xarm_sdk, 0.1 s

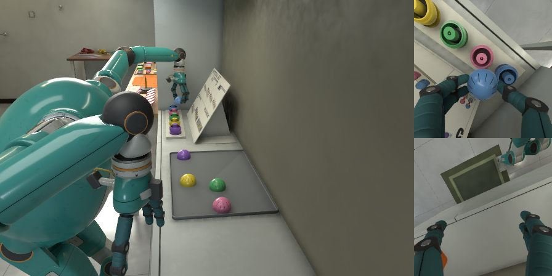R 250 -480 168, 0 0 -100, 36 93 0, 126, tips 0 -75 146, 12 74 147, -12 74 147. L 388 697 103, 0 -1 -100, -56 83 0, 46, tips 0 32 145, 12 -31 146, -12 -32 146. Base. Camera 301 -908 543, 14 91 -38, 99 -14 2
right.set_servo_cartesian([249.9, -480.3, 167.9, -179.9, -0.1, 158.8])
right.set_gripper_position(850)
right.move_thumb(0.0, -74.9, 145.6)
right.move_index(11.5, 73.7, 146.7)
right.move_middle(-11.5, 73.7, 146.7)
left.set_servo_cartesian([388.3, 697.4, 103.0, -179.7, -0.4, -145.9])
left.set_gripper_position(309)
left.move_thumb(0.0, 31.5, 144.9)
left.move_index(11.5, -31.1, 146.2)
left.move_middle(-11.5, -31.6, 146.4)
base.move(0.0, 0.0, 0.0)

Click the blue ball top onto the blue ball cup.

right.set_servo_cartesian([249.8, -480.4, 167.9, -179.9, -0.1, 158.8])
right.move_index(11.5, 73.6, 146.8)
right.move_middle(-11.5, 73.6, 146.8)
left.set_servo_cartesian([387.9, 735.2, 93.9, -180.0, -0.2, -136.1])
left.set_gripper_position(212)
left.move_thumb(0.0, 15.8, 140.5)
left.move_index(11.5, -18.5, 143.4)
left.move_middle(-11.5, -18.0, 143.5)
base.move(0.0, 0.1, 0.0)
